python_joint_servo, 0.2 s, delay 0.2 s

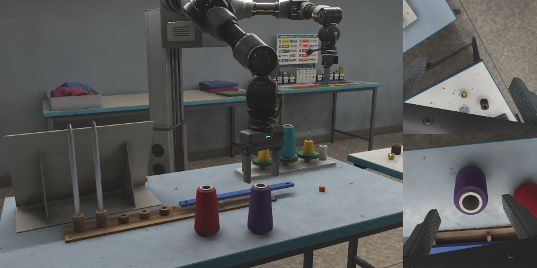R joints 73 57 -122 52 -46 19 -45, 461 -648 158, 0 1 -100, -63 -78 -1, 82. L joints 90 30 -103 84 -77 1 144, 573 263 323, 0 0 -100, 0 100 0, 110. Torso joints 942. Camera 649 -1589 485, -34 91 -22, 94 35 -2
right.servo_j([1.274, 0.989, -2.132, 0.908, -0.795, 0.327, -0.792])
right.gripper.move(0.082)
left.servo_j([1.568, 0.530, -1.795, 1.463, -1.347, 0.022, 2.507])
left.gripper.move(0.110)
torso.move(0.942)

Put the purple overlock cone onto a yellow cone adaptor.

right.servo_j([1.190, 0.942, -2.123, 0.825, -0.738, 0.358, -0.785])
left.servo_j([1.568, 0.529, -1.795, 1.462, -1.347, 0.023, 2.507])
